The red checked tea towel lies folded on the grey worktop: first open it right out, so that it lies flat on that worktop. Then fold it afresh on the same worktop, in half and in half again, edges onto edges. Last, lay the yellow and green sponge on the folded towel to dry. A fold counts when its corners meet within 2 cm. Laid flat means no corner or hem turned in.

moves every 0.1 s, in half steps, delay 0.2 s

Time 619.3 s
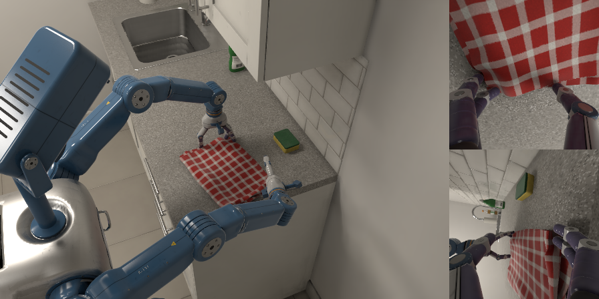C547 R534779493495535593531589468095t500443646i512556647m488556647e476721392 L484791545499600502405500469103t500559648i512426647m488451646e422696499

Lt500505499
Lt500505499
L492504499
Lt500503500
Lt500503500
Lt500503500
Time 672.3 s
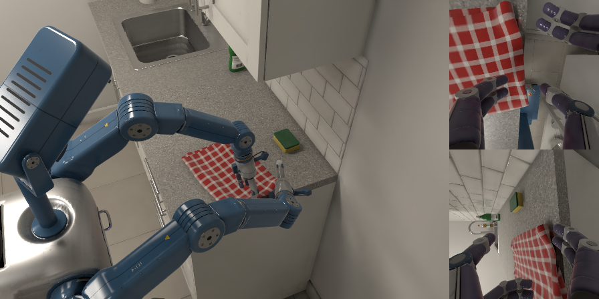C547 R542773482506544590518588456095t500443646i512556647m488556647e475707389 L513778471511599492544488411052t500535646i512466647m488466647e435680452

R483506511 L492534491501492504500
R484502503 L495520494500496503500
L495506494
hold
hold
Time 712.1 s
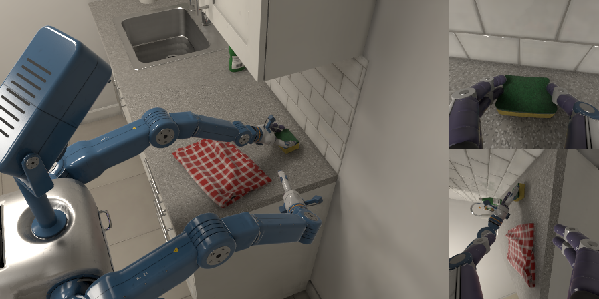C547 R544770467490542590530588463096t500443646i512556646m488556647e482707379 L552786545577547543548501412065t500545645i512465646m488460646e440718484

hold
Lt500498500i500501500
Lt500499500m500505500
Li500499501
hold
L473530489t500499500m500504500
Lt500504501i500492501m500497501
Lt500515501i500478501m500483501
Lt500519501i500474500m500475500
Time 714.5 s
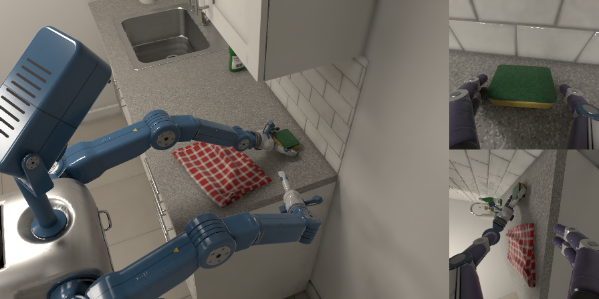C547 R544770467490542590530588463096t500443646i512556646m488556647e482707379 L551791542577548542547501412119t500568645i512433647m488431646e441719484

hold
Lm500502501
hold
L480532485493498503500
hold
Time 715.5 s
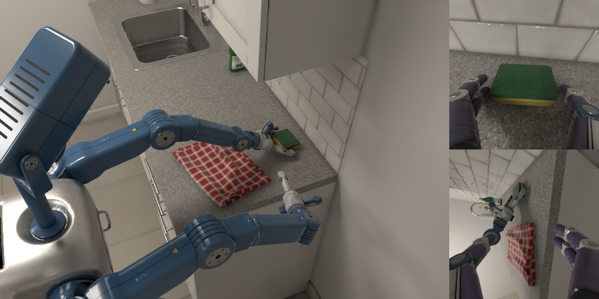C547 R543770467490542590530588463096t500443646i512556646m488556647e482707379 L550791543577549542547501412118t500568645i512433647m488434647e441719484

L479516486497500505500
L477514490497498505500
L479510494497496503500
hold
hold
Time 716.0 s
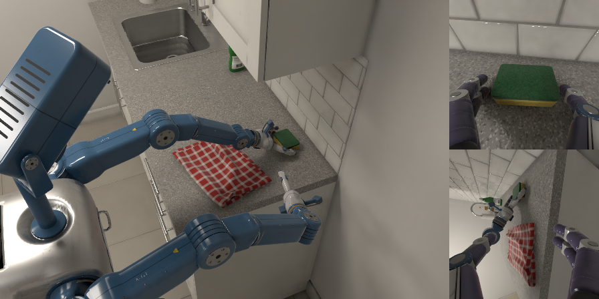C547 R543770467490542590531588463096t500443646i512556646m488556647e482707379 L549791544576550542547501412118t500568645i512433647m488433647e440719485

Lm500501500
hold
hold
L479518484
L482520481497500505500
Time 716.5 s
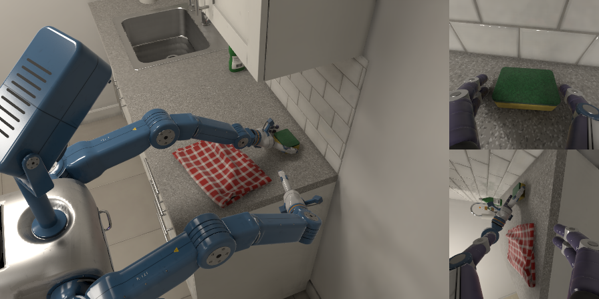C547 R544770467490542590531588463096t500443646i512556646m488556647e481707379 L550790544576549542548500412118t500568645i512433647m488433646e440718485

L481520477
hold
hold
hold
hold
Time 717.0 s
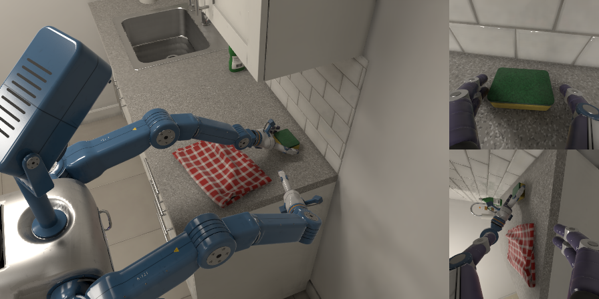C547 R544770467490542590530588463096t500443646i512556646m488556647e481707379 L551789543577549542548500412118t500568645i512433647m488433646e441718484

Lt500490500i500509500m500510500
L477522488t500488500i500512500m500513500
Lt500489500i500511500m500512500
Lt500493500i500511500m500512500
Lt500496500i500510500m500506500
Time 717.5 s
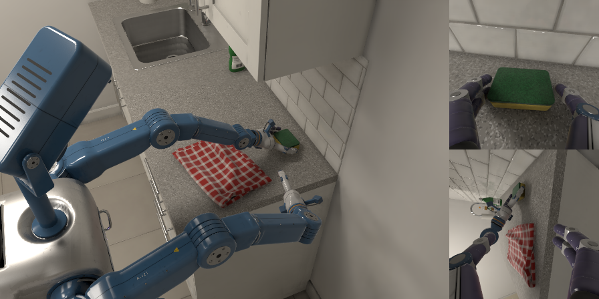C547 R544770467490542590530588463096t500443646i512556646m488556647e482707379 L551789542577549542548500412097t500557645i512443647m488444646e441718484

Lt500496500i500505500m500506500
Lt500494500i500504500m500505500
Lt500501500m500503500
Lt500497501i500507500m500507501
Lt500492501i500510500m500511500
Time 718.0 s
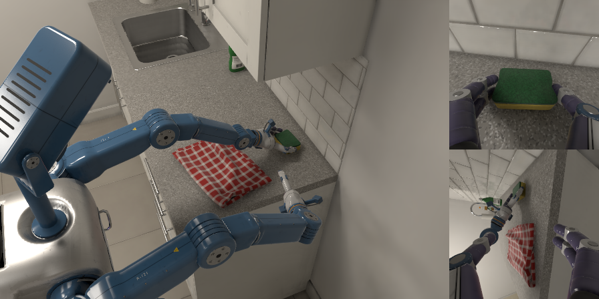C547 R544770467490542590530588463096t500443646i512556646m488556647e482707379 L551789542577549542548500412086t500554645i512451647m488450646e441718484

Lt500489501i500511500m500512500
Lt500489500i500509500m500511500
Lt500491500i500507500
Lt500494500
Lt500496500i500503500m500506500
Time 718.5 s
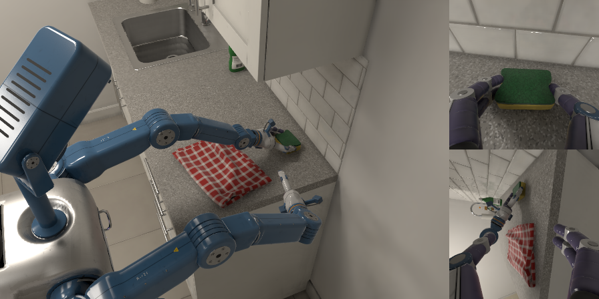C547 R544770467490542590530588463096t500443646i512556646m488556647e482707379 L551789542577549542548500412073t500548646i512460647m488457647e441718484

L474528490t500497500
L474532493t500497500m500504500
L472534494t500498500
Lt500498500i500501500m500503500
Lt500498500
hold
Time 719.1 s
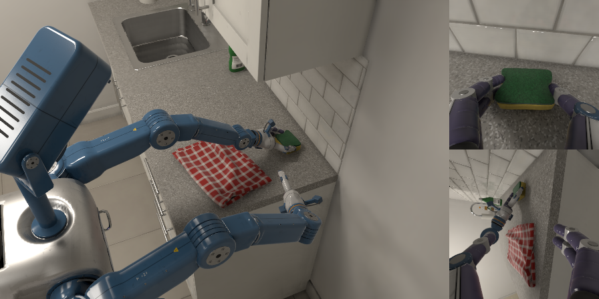C547 R544770467490542590531588463096t500443646i512556646m488556647e482707379 L551790543577548542548500412073t500549646i512460647m488458647e441718484

hold
L472510487t500497500
L470486485498502504500m500503500
L463464486500500503500
L451456483498500501500i500501500
L437460476498500501500
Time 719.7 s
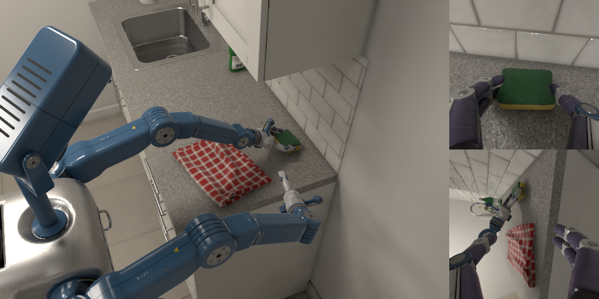C547 R544770467490542590530588463096t500443646i512556646m488556647e482707379 L550786542577548542547500412075t500551646i512460647m488458647e439711484

L427470474
L423474472500498500500
L419478470t500498500
L421486472500498500500
L419490473
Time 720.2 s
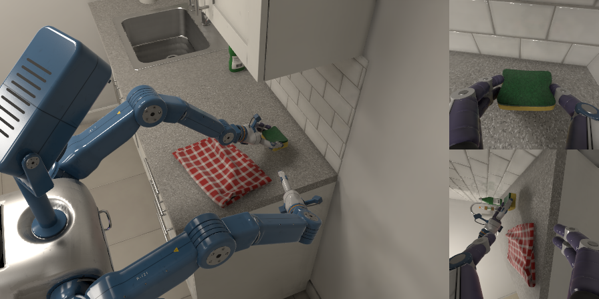C547 R543770467489542590530588463096t500443646i512556646m488556647e482707379 L534778536577549542548500412075t500551645i512459647m488457647e430691484

L420496474500496500500t500497500
L422498473
L420500474501496502500
L420500477501496502500
L420500477500496500500
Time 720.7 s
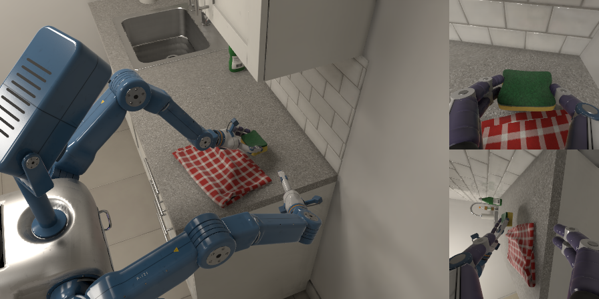C547 R544770467489542590530588463096t500443646i512556646m488556647e482707379 L514777529576549543550500413076t500551645i512459647m488457647e420680486

L423500478500496500500
L421506476500496500500
L424512476500496500500
L428522478500496500500
L432532480
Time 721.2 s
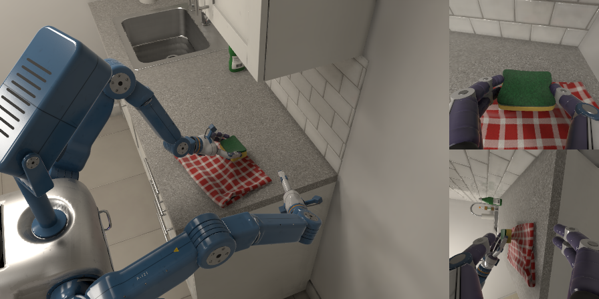C547 R543770467489542590530588463096t500443646i512556646m488556647e482707379 L495778522574549546552500415076t500551645i512459647m488457647e410676492

L443534484500498500500
L454528488
R485504494 L474514493
hold
hold
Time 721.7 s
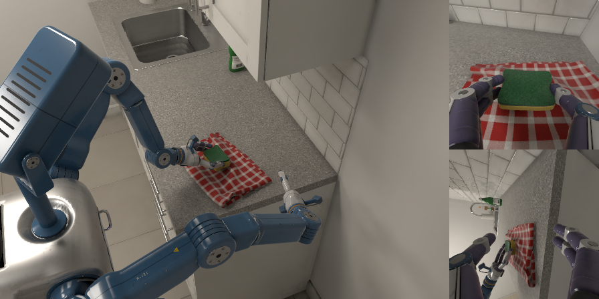C547 R544770467490542590530588463096t500443646i512556646m488556647e482707379 L482785518574549547554499416076t500551645i512459647m488457647e406681499

hold
L494498502
hold
L494500502
L493504501
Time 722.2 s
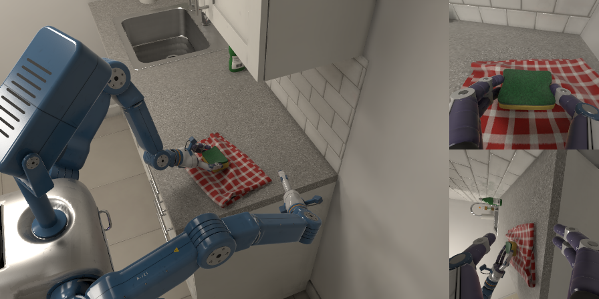C547 R544770467490542590530588463096t500443646i512556646m488556647e481707379 L481785517574549547554500416076t500551645i512459647m488457647e406681499

L493506501
L493508501
L493506501
L493506501
L493504501
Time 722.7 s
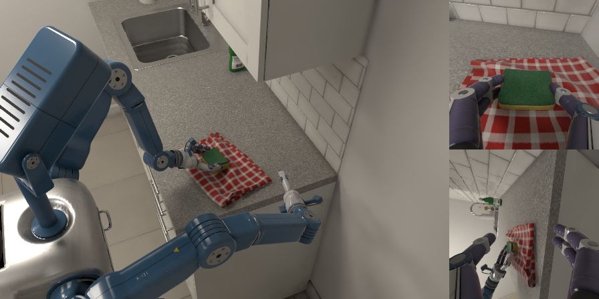C547 R544770467490542590530588463096t500443646i512556646m488556647e481707379 L481787517574549547554500416076t500551645i512459647m488457647e408682499

hold
hold
hold
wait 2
L494496505
L492494506
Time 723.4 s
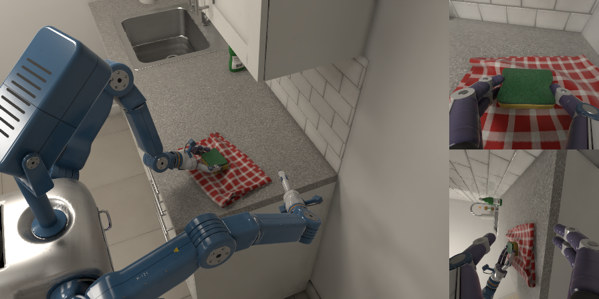C547 R544770467490542590530588463096t500443646i512556646m488556647e481707379 L481788517574549547554500416076t500551645i512459647m488457647e408682499

L492494506
hold
hold
hold
L496500501
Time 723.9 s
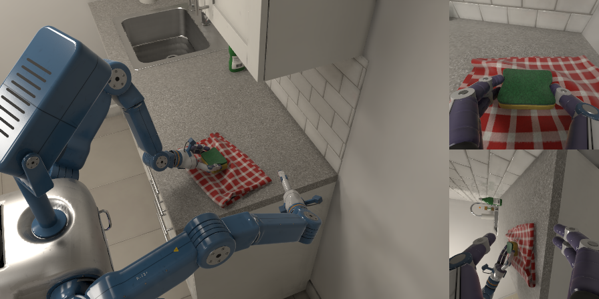C547 R544770467490542590530588463096t500443646i512556646m488556647e481707379 L480787518574549547554500416076t500551645i512459647m488457647e406682501

L494504502
hold
hold
hold
Lt500498501i500499500m500501500
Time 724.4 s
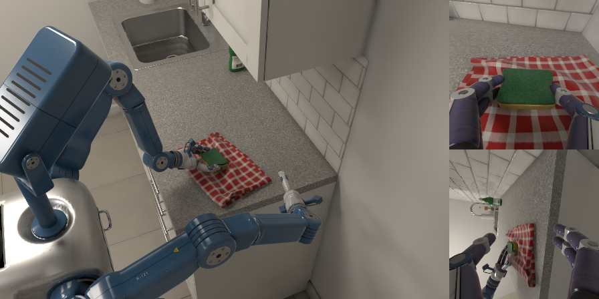C547 R544770467490542590530588463096t500443646i512556646m488556647e481707379 L480788518574549547554499416076t500551645i512459647m488457647e407683501

Lt500504501i500490501m500492501
Lt500510500i500480500m500482500
Lt500512500i500479499m500481499
Lt500512499m500484498
Lt500507500m500492499
Lm500497500
Lt500499500i500499500
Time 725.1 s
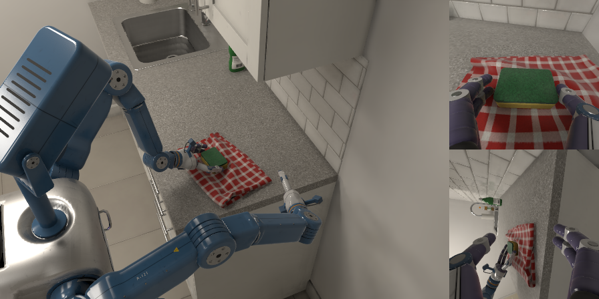C547 R544770467490542590530588463096t500443646i512556646m488556647e481707379 L480788518574549547554500416112t500566645i512437647m488437647e407683501

Lm500501500
hold
hold
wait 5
L496490501
L496480501
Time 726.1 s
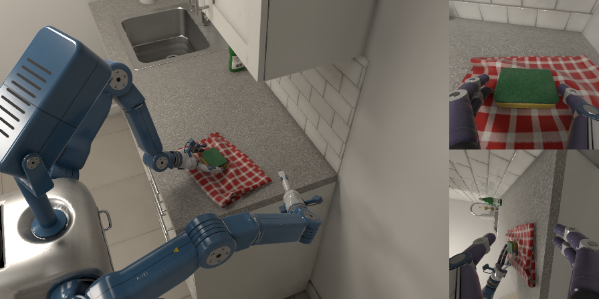C547 R544770467490542590530588463096t500443646i512556646m488556647e481707379 L480788518574549547554500416112t500565645i512436646m488436647e407683501

L494466499
L492458499
L490454500
L488454502
L487456500
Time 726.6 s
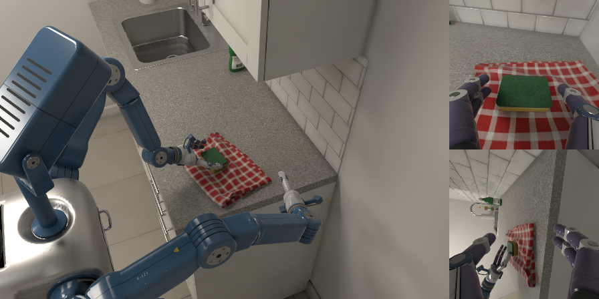C547 R544770467490542590530588463096t500443646i512556646m488556647e482707379 L480780517574549547554500416112t500565645i512436646m488436647e400678500

L486456501
L482456499500498500500
L477456500
L478462502
L481472502
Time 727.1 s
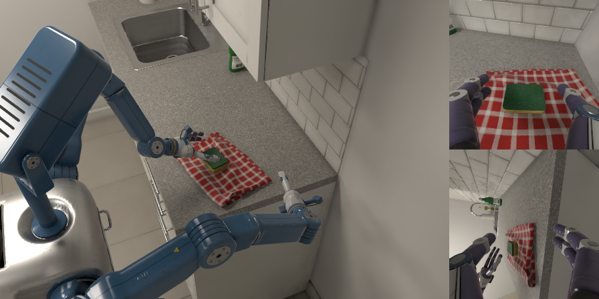C547 R544770467489542590530588463096t500443646i512556646m488556647e482707379 L478770517573549547554500416112t500565645i512436646m488436647e388673501

L487484503
hold
hold
hold
hold
